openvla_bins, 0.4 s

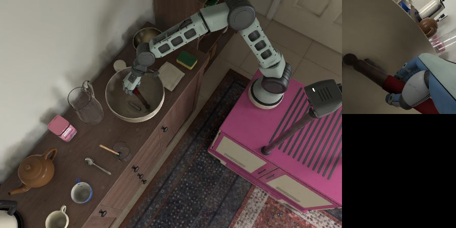R -180 -114 1328, -7 31 95, -64 71 -28, 20, tips 13 18 104, 18 52 105, 3 48 106, -11 51 102, -23 45 92. Camera 1267, 0 -37 -93

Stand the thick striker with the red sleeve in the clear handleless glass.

128 127 127 128 128 128 0 129 140 124 127 120 125 128 123 126 129 126 127 128 126 127
